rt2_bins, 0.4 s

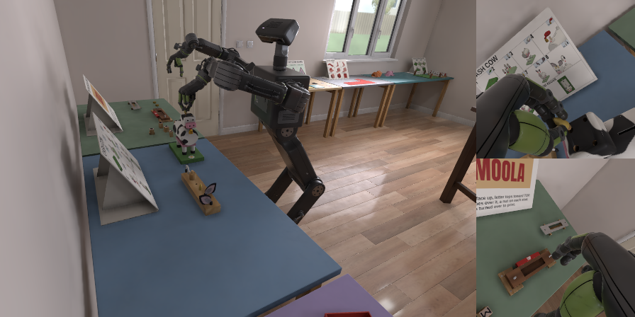R 448 -516 331, 6 -7 -100, 64 -76 9, 76, tips 15 1 124, 24 92 125, 6 92 125, -10 41 66, -22 39 60. L 454 -30 262, 9 0 -100, -97 -24 -8, 0, tips 15 -39 123, 24 -58 126, 6 -50 124, -10 -43 56, -22 -42 51. Base. Camera 617 1206 650, -29 -84 -46, -95 30 6

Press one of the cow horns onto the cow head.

0 128 128 128 128 128 128 53 128 128 128 128 128 128 128 128 128 128 128 128 128 128 128 127 129 126 125 133 128 255 128 128 128 128 128 128 128 128 128 128 128 128 128 128 128 128 128 128
